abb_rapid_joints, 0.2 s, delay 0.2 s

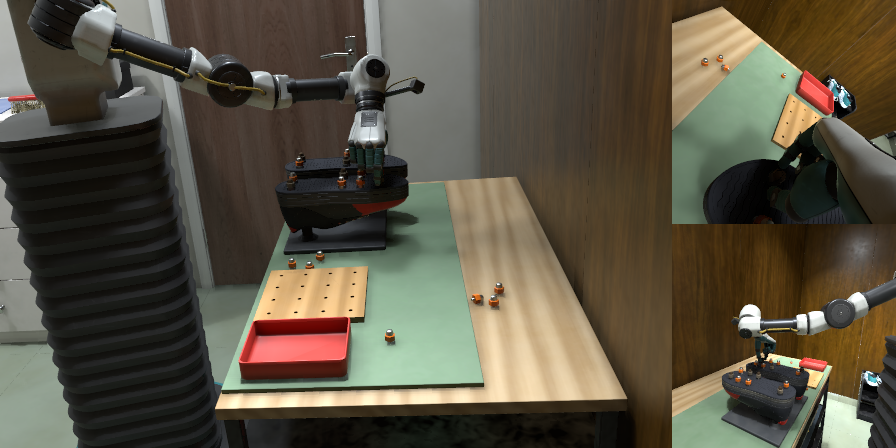R joints 55 -9 29 -38 -102 117, 579 -244 965, 0 0 -100, -36 -93 0, 12, tips 15 28 125, 15 66 125, 6 44 75, -10 40 66, -21 39 60. Torso joints 460. Base. Camera 234 -1588 1439, 16 91 -38, 97 -21 -9
MoveAbsJ [54.9,-8.8,29.2,-37.9,-102.1,116.7], vmax, fine, tool0;
g_MoveTo 12.4;
Set_thumb [14.7,27.6,124.6];
Set_index [15.2,66.2,125.2];
Set_middle [6.3,43.8,74.5];
Set_ring [-9.7,40.2,66.4];
Set_little [-21.4,39.2,60.1];
Set_torso [460.2];
Set_base [0.0,0.0,0.0];

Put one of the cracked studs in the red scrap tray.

MoveAbsJ [55.2,-8.8,28.1,-37.7,-101.5,117.2], vmax, fine, tool0;
g_MoveTo 12.5;
Set_thumb [14.7,27.0,124.1];
Set_index [15.1,66.1,125.1];
Set_middle [6.2,43.7,74.0];
Set_ring [-9.8,40.6,65.9];
Set_little [-21.6,39.4,59.5];
Set_base [0.0,0.1,0.0];
